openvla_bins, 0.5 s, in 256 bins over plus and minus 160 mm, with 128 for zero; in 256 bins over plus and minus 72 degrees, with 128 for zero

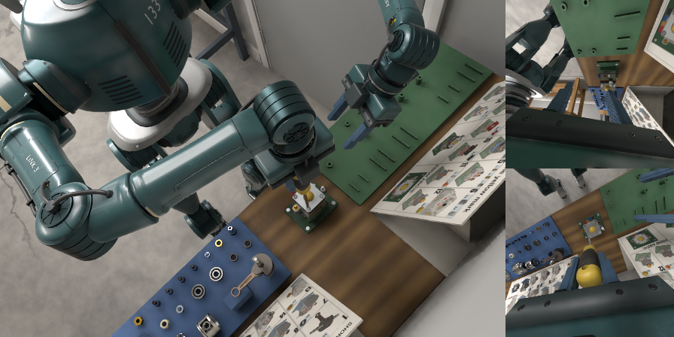R 80 15 692, 20 40 89, 84 -54 5, 33. L 174 -77 809, -38 55 74, 34 83 -45, 60. Base. Camera 888, -20 -40 -89

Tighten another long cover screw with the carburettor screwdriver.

127 127 125 108 89 41 0 128 128 128 128 128 128 139 128 128 128
